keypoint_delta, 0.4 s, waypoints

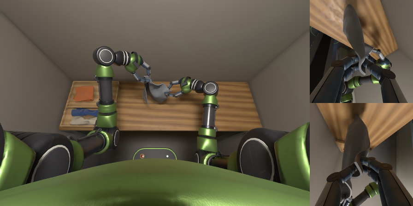R 77 695 379, -82 57 -8, 26 25 -93, 0, tips 0 -9 146, 12 5 147, -12 4 148. L -40 577 397, 51 85 -16, 69 -30 66, 0, tips 0 8 146, 12 -5 147, -12 -4 146. Base. Head 0 66. Camera 918, 0 91 41, 100 0 0

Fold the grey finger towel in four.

R500455482530536528531538529t500529482i500477486m500475485 L474521472511493534516495530t500471482i500524486m500522487 B500500500 E500500
